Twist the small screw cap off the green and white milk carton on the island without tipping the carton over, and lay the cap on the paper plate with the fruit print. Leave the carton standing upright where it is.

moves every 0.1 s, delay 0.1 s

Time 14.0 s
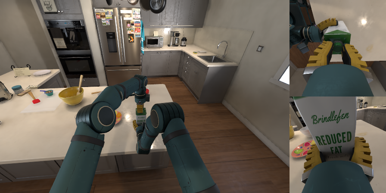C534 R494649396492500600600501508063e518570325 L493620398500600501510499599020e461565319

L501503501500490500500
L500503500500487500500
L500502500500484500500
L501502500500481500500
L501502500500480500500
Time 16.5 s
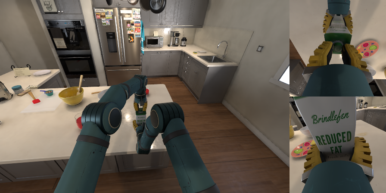C534 R494649396492500600600500508063e518570325 L493620398500600500400500500020e467563318

L500503501500479500500
L500503501500479500500
L500503501500480500500
L500503501500479500500
L500503501500479500500
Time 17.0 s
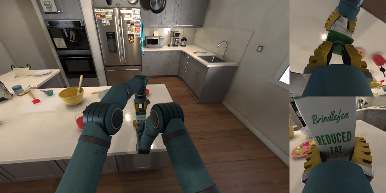C534 R494649396492500600600500508063e518570325 L493620398500600500407500464020e468563317

L500503501500479500500
L500503501500479500500
L500503501500479500500
L500503501500480500500
L500503501500480500500
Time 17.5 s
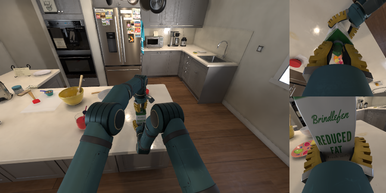C534 R494649396492500600600500508063e518570325 L493620398499600500427500432020e470563317

L500502501500479500500
L500503501500479499500
L499503501500480500500
L499503501500480500500
L500503501500479500500
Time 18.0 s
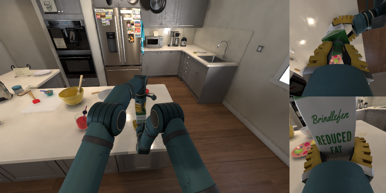C534 R494649396492500600600500508063e518570325 L493620398499600500456500410020e471563317

L500503501500479500500
L500502501500479500500
L500502501500479500500
L500503501501479500500
L499503500501480500500e498497500
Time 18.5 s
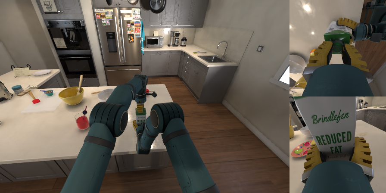C534 R494649396492500600600500508063e518570325 L493620398499600500492500400020e473563317

L499503500500479500500
L499503501500479500500
L500503501500480500500
L500503500500480500500
L499503500500479500500
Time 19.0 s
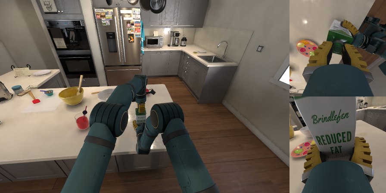C534 R493649396492500600600500508063e518570325 L493620398500600500528500404020e473563316

L500503500500479500500
L500503500500479500500
L500503500500480500500
L499502500500480500500
L499502500500479500500
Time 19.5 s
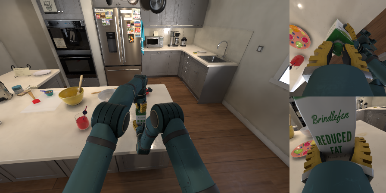C534 R494649396492500600600500508063e518570325 L493620398500600500561500421020e474563316

L500501500500479500500
L500501500500480500500
L500501500500480500500
L500501500500482500500
L500501500500485500500
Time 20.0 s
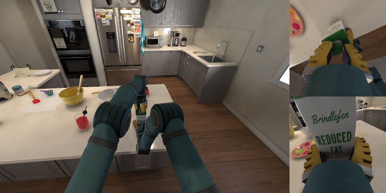C534 R494649396492500600600500508063e518570325 L493620398500600500586500448020e476563315

L500502500500489500500
L500502500500492500500
hold
hold
L500500500
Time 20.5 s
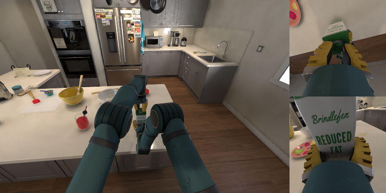C534 R494649396492500600600500508063e518570325 L493620398500600500594500465020e476563315

L500499500
L499498500
L499497500
hold
hold
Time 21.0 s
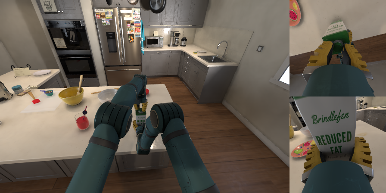C534 R493649396492500600600500508063e518570325 L493619397500600500594500465020e476563315

hold
L500498500
L500496500
L500495500
L500496500
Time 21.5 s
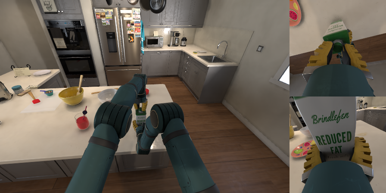C534 R494649396492500600600500508063e518570325 L493618398500600500594500465020e476563315

hold
hold
hold
R500501499500500500519 L501498500
L501495500
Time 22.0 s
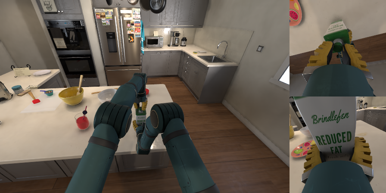C534 R494649396492500600600500508063e518570325 L493617398500600500594500465020e476563315

L500493500
L498491500
L496490500
L493490500
L488490501501499500500
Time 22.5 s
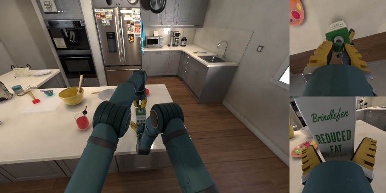C534 R494649396492500600600500508087e518570325 L492613398500600500594500465020e475562315

L483490503502499500500
L479492505503498499500
L476495506504498499500
R500500498 L474498506505498499500
R500500496 L472501507506497499500
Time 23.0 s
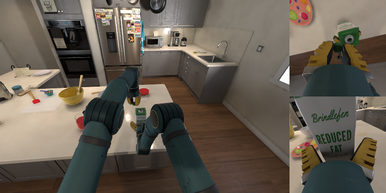C534 R494649396492500600600500508087e518570325 L482609400501600505595501467020e471558314

R501500493 L471504507506496499500
R501500492 L469507508507496499500
R501500490 L469510509508496498500
R502499488 L468513511508496498500
R503499486 L467515512509496498500
